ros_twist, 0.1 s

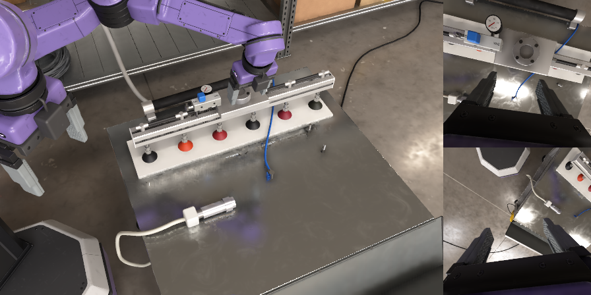R 420 61 1065, 0 0 -100, 0 100 0, 94. L 544 535 817, -21 17 -96, 67 74 -1, 74. Camera 786 -166 1535, -25 57 -79, 92 39 -1

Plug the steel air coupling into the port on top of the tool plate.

right_twist: {linear: {x: 0.000, y: 0.000, z: 0.000}, angular: {x: 0.00, y: 0.00, z: 0.00}}
right_gripper: {position: 0.094}
left_twist: {linear: {x: 0.034, y: -0.034, z: -0.003}, angular: {x: -0.11, y: -0.02, z: 0.97}}
left_gripper: {position: 0.074}
